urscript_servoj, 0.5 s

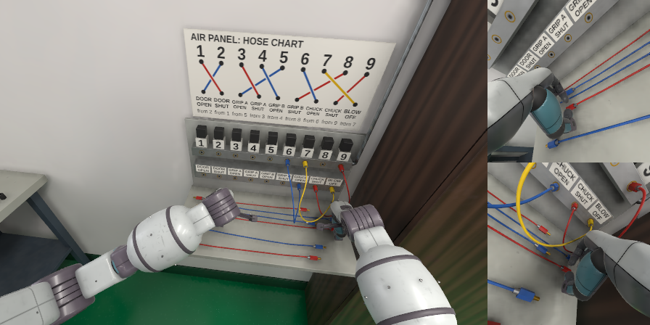R joints 64 33 -54 79 33 -57 20, 879 -192 21, 13 -13 -98, 95 31 9, 6, tips 24 39 133, 26 77 135, 9 55 93. L joints 42 22 -34 103 -7 -100 53, 714 201 22, -1 19 -98, -87 -48 -9, 8, tips 24 -38 132, 26 -78 134, 9 -54 92. Torso joints 537. Base. Camera 276 -102 708, 70 35 -63, 48 -88 4
servoj([1.1250, 0.5694, -0.9388, 1.3856, 0.5817, -0.9972, 0.3478]) # right
rq_move(241) # right
set_thumb([0.024, 0.039, 0.133]) # right
set_index([0.026, 0.077, 0.135]) # right
set_middle([0.009, 0.055, 0.093]) # right
servoj([0.7397, 0.3900, -0.5920, 1.8058, -0.1163, -1.7480, 0.9219]) # left
rq_move(239) # left
set_thumb([0.024, -0.038, 0.132]) # left
set_index([0.026, -0.078, 0.134]) # left
set_middle([0.009, -0.054, 0.092]) # left
set_torso([0.537])
set_base([0.000, 0.000, 0.0000])

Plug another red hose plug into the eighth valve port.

servoj([1.1221, 0.5342, -0.9490, 1.3335, 0.5634, -0.9821, 0.3417]) # right
rq_move(244) # right
set_thumb([0.024, 0.040, 0.132]) # right
set_index([0.027, 0.074, 0.134]) # right
set_middle([0.009, 0.054, 0.091]) # right
servoj([0.7382, 0.3737, -0.5909, 1.7498, -0.1153, -1.7035, 0.9290]) # left
rq_move(244) # left
set_thumb([0.024, -0.041, 0.132]) # left
set_index([0.026, -0.074, 0.134]) # left
set_middle([0.009, -0.055, 0.091]) # left
set_base([0.000, 0.000, 0.0002])
